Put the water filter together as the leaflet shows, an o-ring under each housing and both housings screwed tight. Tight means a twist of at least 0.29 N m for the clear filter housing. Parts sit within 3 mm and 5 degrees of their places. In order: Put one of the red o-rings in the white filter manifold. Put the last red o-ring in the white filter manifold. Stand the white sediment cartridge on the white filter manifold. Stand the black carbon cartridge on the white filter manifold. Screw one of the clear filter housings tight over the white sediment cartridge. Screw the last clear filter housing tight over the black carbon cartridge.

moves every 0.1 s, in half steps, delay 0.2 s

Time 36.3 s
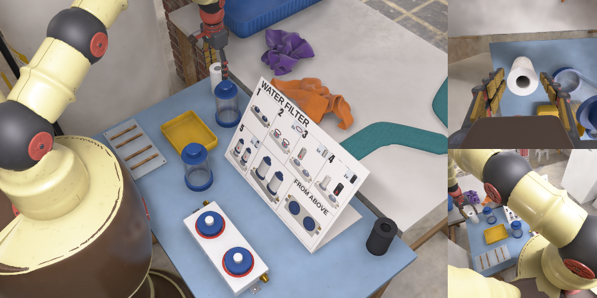C552 R477754544500600500556500417064e443611476

hold
hold
R499494496
R499478496500500500490
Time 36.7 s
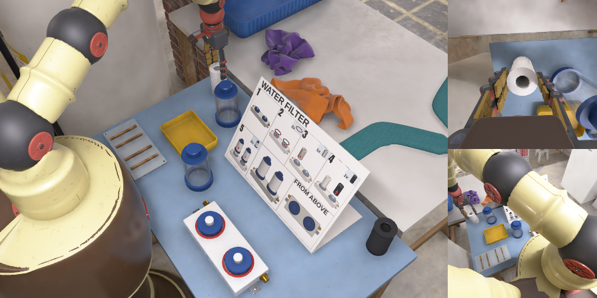C552 R477754544500600500556500417055e443611476

R499458496
R500438498
R497434496
R498442498
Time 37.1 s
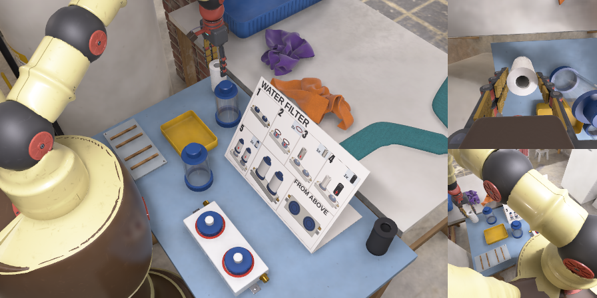C552 R477748543500600500556500417055e442606474

R498456498
R499476496
hold
hold
